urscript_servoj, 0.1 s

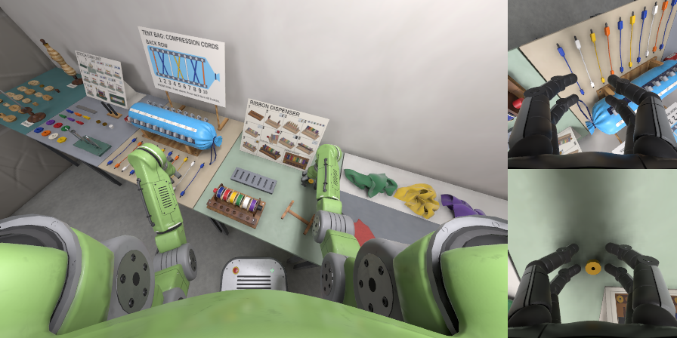R joints 13 3 37 52 37 -113 -48, 521 -301 18, 0 0 -100, 31 95 0, 38, tips 18 -27 147, 18 27 147, -18 27 146, -18 -27 146. L joints 19 -21 49 97 133 120 -15, 486 366 199, 40 25 -88, 58 67 45, 44, tips 18 30 147, 18 -30 147, -18 -30 147, -18 30 147. Torso joints 800. Base. Head 0 57. Camera 103 0 813, 54 0 -84, 0 -100 0
servoj([0.2329, 0.0558, 0.6543, 0.9003, 0.6487, -1.9714, -0.8453]) # right
rq_move(178) # right
set_thumb([0.018, -0.027, 0.147]) # right
set_index([0.018, 0.027, 0.147]) # right
set_middle([-0.018, 0.027, 0.146]) # right
set_ring([-0.018, -0.027, 0.146]) # right
servoj([0.3340, -0.3700, 0.8583, 1.6856, 2.3212, 2.0913, -0.2618]) # left
rq_move(166) # left
set_thumb([0.018, 0.030, 0.147]) # left
set_index([0.018, -0.030, 0.147]) # left
set_middle([-0.018, -0.030, 0.147]) # left
set_ring([-0.018, 0.030, 0.147]) # left
set_torso([0.800])
set_base([0.000, 0.000, 0.0000])
set_head([0.0015, 0.9987])

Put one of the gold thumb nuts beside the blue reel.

servoj([0.2307, 0.0571, 0.6501, 0.8988, 0.6452, -1.9655, -0.8466]) # right
rq_move(205) # right
set_thumb([0.018, -0.019, 0.145]) # right
set_index([0.018, 0.016, 0.145]) # right
set_middle([-0.018, 0.017, 0.144]) # right
set_ring([-0.018, -0.017, 0.144]) # right
set_thumb([0.018, 0.029, 0.147]) # left
set_base([0.000, 0.000, -0.0001])
set_head([-0.0011, 0.9988])
